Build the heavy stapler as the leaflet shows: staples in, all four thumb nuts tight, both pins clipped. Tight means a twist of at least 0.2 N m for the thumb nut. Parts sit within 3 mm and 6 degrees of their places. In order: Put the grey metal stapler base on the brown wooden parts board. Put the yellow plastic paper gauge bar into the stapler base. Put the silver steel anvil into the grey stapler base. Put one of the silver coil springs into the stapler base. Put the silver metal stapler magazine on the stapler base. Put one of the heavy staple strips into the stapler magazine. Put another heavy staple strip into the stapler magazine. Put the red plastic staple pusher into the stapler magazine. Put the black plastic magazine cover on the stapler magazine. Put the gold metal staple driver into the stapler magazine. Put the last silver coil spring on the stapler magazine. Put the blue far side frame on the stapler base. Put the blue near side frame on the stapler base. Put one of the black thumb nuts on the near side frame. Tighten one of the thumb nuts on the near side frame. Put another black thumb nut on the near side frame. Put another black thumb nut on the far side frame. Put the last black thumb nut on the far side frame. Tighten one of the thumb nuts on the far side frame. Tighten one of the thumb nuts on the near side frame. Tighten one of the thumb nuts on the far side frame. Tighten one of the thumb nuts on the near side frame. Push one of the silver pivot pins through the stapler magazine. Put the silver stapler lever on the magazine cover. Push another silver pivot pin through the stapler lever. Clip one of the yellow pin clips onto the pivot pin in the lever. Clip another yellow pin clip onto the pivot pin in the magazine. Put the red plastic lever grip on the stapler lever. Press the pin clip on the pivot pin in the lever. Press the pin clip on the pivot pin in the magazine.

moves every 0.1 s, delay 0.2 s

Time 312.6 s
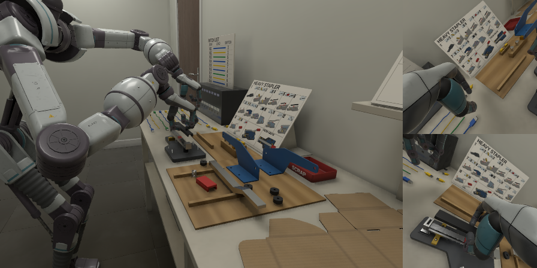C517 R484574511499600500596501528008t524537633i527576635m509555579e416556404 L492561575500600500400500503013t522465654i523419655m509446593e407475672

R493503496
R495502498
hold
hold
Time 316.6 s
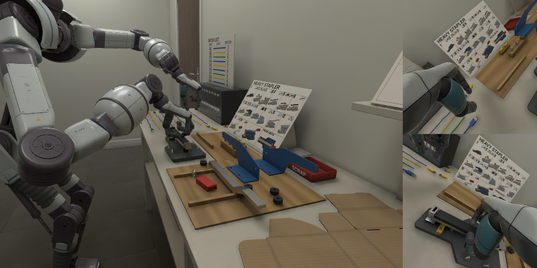C517 R481581509502600502596497529009t524537633i527576635m509556578e408558398 L492561575500600500400500503013t522465654i523419655m509446593e407475672

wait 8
R500501500
hold
hold
R500500500
hold
hold
Rt501502499i500498499
Rt500501500i500499500
Rt500499500i500501500
Rt500499500
Rt500499500i500501500
Rt500498500i500501500
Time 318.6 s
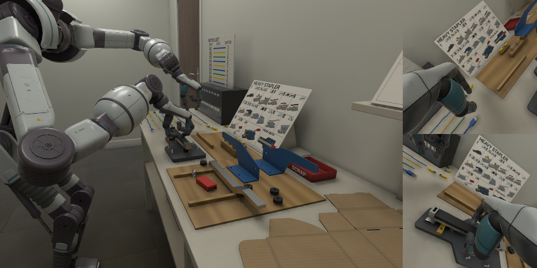C517 R481581509502600502596497529010t524536633i527577635m509556578e408558399 L492561575500600500400500503013t522465654i523419655m509446593e407475672

Rt500494500i499506500m500500501
Rt500491501i498511499m500499506
Rt500494500i499509500m500500507
Rt500498500i499505500m500500507
Rm500500507
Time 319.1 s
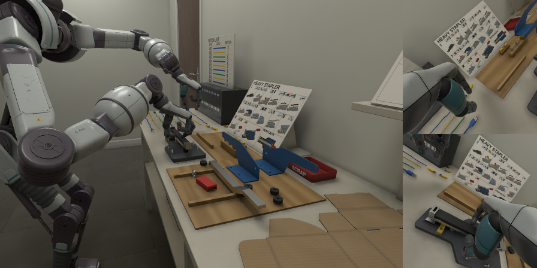C517 R481581509502600502596497529021t524528634i525585635m509555582e408558399 L492561575500600500400500503013t522465654i523419655m509446593e407475672

Rt500501500m500499506
Rt500501500m500499506
hold
hold
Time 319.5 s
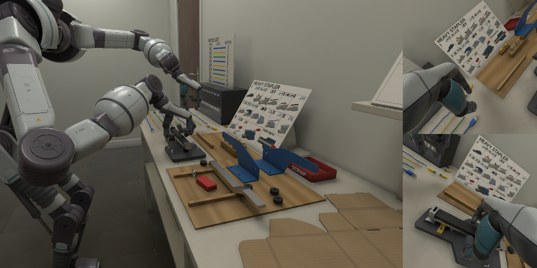C517 R481581509502600502596497529023t524528633i525587635m509555590e408558399 L492561575500600500400500503013t522465654i523419655m509446593e407475672

R500497499
R500494499
R500488499
R500483499e508493498
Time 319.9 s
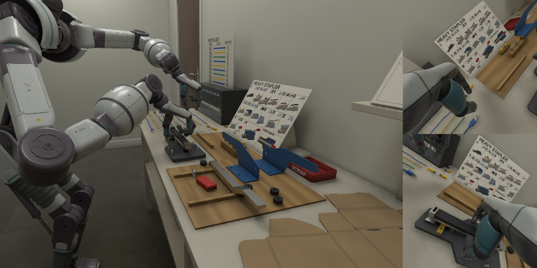C517 R481581509502600502596497529022t524529633i525587635m509555593e408558399 L492561575500600500400500503013t522465654i523419655m509446593e407475672

R502478494
R503475488
R504473476
R505473465
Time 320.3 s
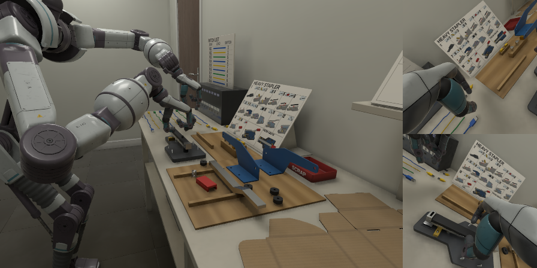C517 R481574507503600502596497529022t524529633i525587635m509555593e410555398 L492561575500600500400500503013t522465654i523419655m509446593e407475672

R508476457500499500500
R510481454500498501500
R510485453500498501500e483463461
R510486453499498501500
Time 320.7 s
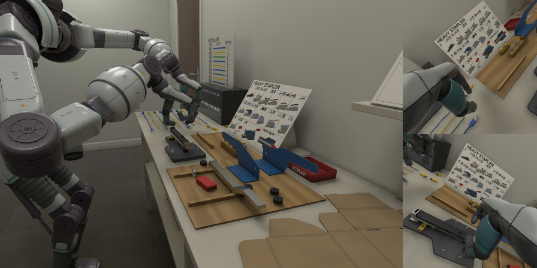C517 R484563493503600502595497530022t524529633i525587635m509555593e408546387 L492561575500600500400500503013t522465654i523419655m509446593e407475672

R511487454499498501500
R512487454500498501500
R511489455500498501500
R509489458
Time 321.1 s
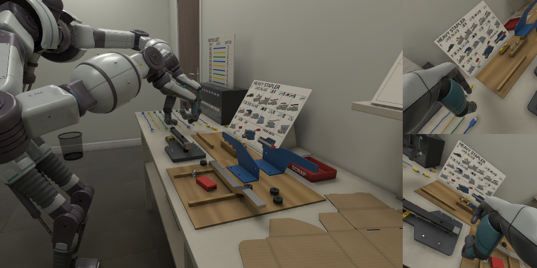C517 R488558474501600501594498533022t524529633i525587635m509555593e401531372 L492560575500600500400500503013t522465654i523419655m509446593e407475672

R507492469500499501500
R504495481
R502499491
hold
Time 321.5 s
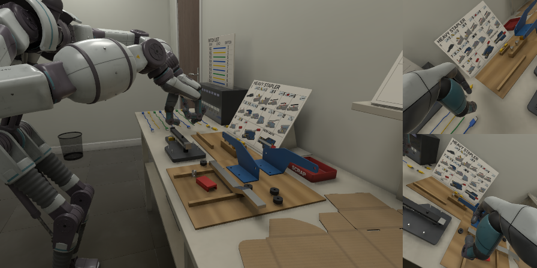C517 R491554459500600501594499535022t524529633i525587635m509555593e393517362 L492560575500600500400500503013t522465654i523419655m509446593e407475672

hold
R500499500499500500500
hold
R500500501
hold
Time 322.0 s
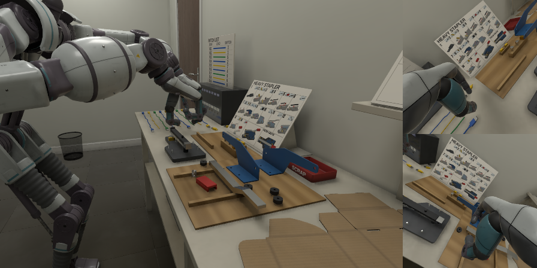C517 R491554458500600500594500535022t524529633i525587635m509555593e392515361 L492561575500600500400500503013t522465654i523419655m509446593e407475672

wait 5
Rt500500501i500501502
Rt500494509i498509511
Rt500480518i496524518
Rt500468518i497531516
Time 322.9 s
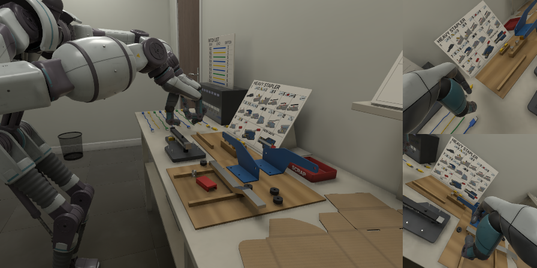C517 R491554458500600500594500535022t524528634i525588636m509555593e392515362 L492561575500600500400500503013t522465654i523419655m509446593e407475672

Rt501466510i499532506
Rt498476502
Rt497488498
hold
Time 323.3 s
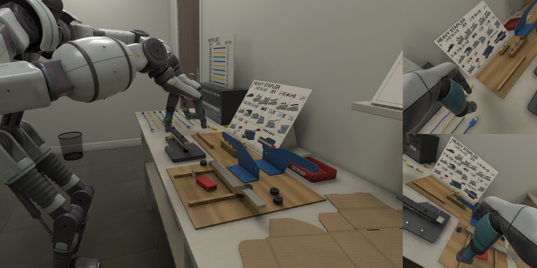C517 R491554458500600500594500535076t525494653i521626654m509555593e392515362 L492561575500600500400500503013t522465654i523419655m509446593e407475672

hold
R500501499t500507502i500497501 L503499495500502501500t499498500i500502500
R500502498t500510502i500494502 L508498489500505501500t500495499i501506499m500500499
R501504496t500513501i500491501 L515498479500509500500t499498500i500503500m499500500
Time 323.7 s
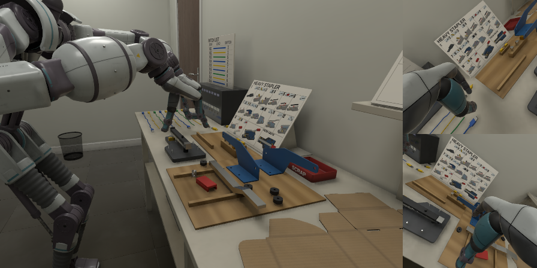C517 R491554458500600500594500535085t521486652i522629653m509555593e392515362 L492561575500600500400500503013t522465654i523419655m509446593e407475672

R503506494501501500500t500511501i500490501 L520499470500512500500t500496499i500504499e523496483
R504509491t500507500i500489500 L524499463499514500500t500499500i500499500
R504511489500502499500i500490500 L526497461499516500500e530493475
R505514487500502499500t500487498i500489500 L526498461499516500500
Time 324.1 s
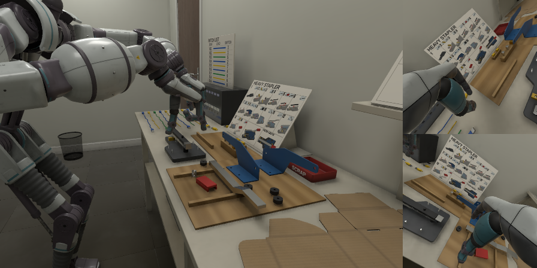C517 R491555456500600500594500534064t522501656i522618655m509555593e391514361 L498560566499600501401499517007t521462653i524423655m508446593e414474668

R506513486500502499500i500489500 L527497461500516499500
R506513485500502499500i500489500 L527496461500516499500m501500500e528495471
R505515485501502499500i500489500 L526497461499516499500
R505516484501502499500i500489500 L526497461499515500500e526495468
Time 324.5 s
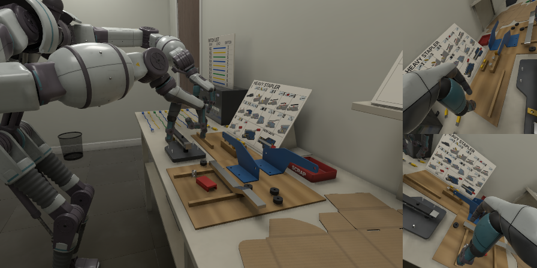C517 R494561451501600500595499532067t521492653i522604655m509555593e389513359 L509559550499600501408499539007t521461653i524422655m508446593e426472657

R506515484500502499500i500489500 L525498460499515500500
R506515485500502499500i501489500 L525497459499516499500
R505517486500502499500t500504501i500498500 L523499461500516500500e524502465
R504514489501502499500t500510502i501496499m500500499 L523499461500515500500
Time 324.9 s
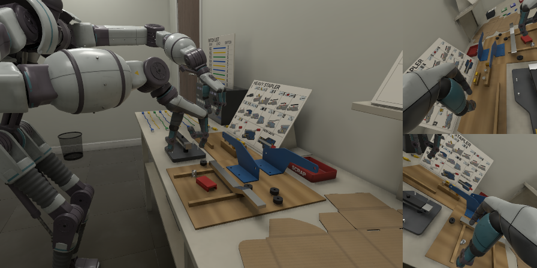C517 R496567444502600501596498529062t521490653i522590655m509555593e386510358 L519557533499600500418499558007t521461653i524422655m509446593e437470643

R503512492t500503501i500498500m499500500 L523500460500514500500
R501510495t500504500i501495500 L520505459500513500500e521513461
R501508498500500499500t500504499e499499500 L518507458500511500500
R500508499t500509499i500497500 L515511457501510500500
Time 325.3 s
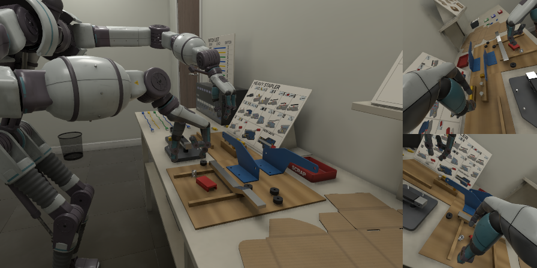C517 R497572440503600501596497527054t521496654i523586655m508555592e384510357 L528558517499600501433498574007t521461653i524422655m509446593e446473628

R500507500t500510499 L515512457501510500500
R499509501t500510500 L513514457502510501500
R500508501t500510500 L513513459502509501500e513519453
R500507500t500511500 L510513465501508500500
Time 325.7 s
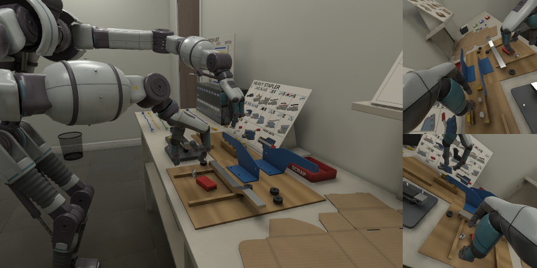C517 R497576440503600501596497527043t522506653i523583655m508554593e383511357 L534562499498600503445496583007t521461653i524422655m509446593e454479610

R500507500t500512500 L505516475500505500500
R500504500t500512500 L501515488500503499500
R500504501t500512500 L498515497
R500503500t500511500 L498513500e499503498
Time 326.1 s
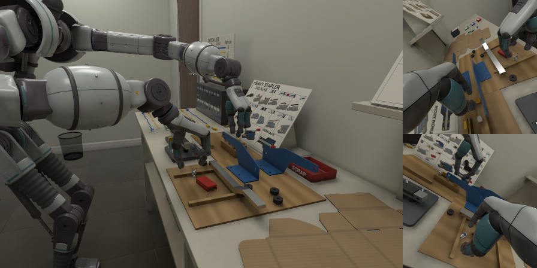C517 R498579440503600501596496527030t522518653i523583655m508554593e383513358 L537568486497600505453494588007t521461653i524422655m509446593e457487593

Rt500501500i500498500 L499508500
Rt500504499i501493498m500500498 L500503499
Rt500501500i499500500m501500500
Rt500505500i500502500m500500501
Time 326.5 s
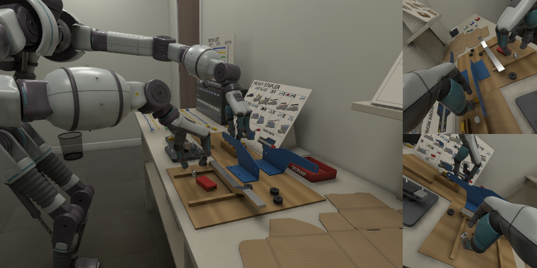C517 R498579440504600501596496527020t522528653i523582655m508554593e383513358 L537572486498600505453495588007t521461653i524422655m509446593e457489592

Ri499504501
Rt500502500i500499500
Rt500506499i501493499m500500497
Rt499500500i499500500m501500500
